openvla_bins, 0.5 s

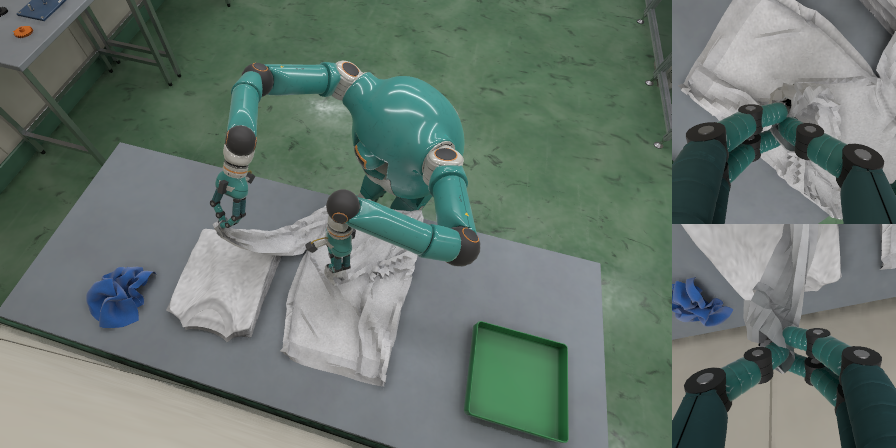R -301 -7 1016, -31 82 47, 86 45 -22, 0, tips 0 -5 143, 12 6 146, -12 5 145. L -3 102 992, -8 60 80, -38 -76 53, 0, tips 0 4 142, 12 -6 145, -12 -7 145. Base. Camera 1218, 1 -47 -88

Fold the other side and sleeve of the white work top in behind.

128 128 128 128 128 128 0 128 128 128 128 128 128 128 128 128 144 112 112 116 167 186 0 128 128 128 128 128 128 128 128 128 128 128 128
